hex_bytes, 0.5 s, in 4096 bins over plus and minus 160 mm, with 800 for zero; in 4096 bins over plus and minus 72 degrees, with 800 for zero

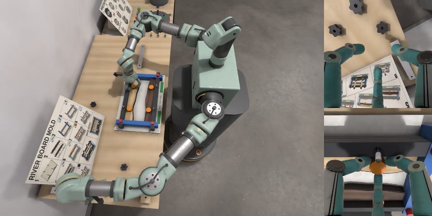R -209 939 620, 0 100 0, 57 0 82, 33, tips 0 -23 145, 19 12 146, -23 14 146. L -323 854 -2, 0 100 0, -10 0 -100, 56, tips 0 36 147, 31 -18 147, -31 -18 147. Base. Camera 1002, -1 90 43, 100 1 0

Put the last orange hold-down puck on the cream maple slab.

80380B7C7800800800C1D8008008008008008008008008008008008008008008009B6800800800800800800800800800800800800
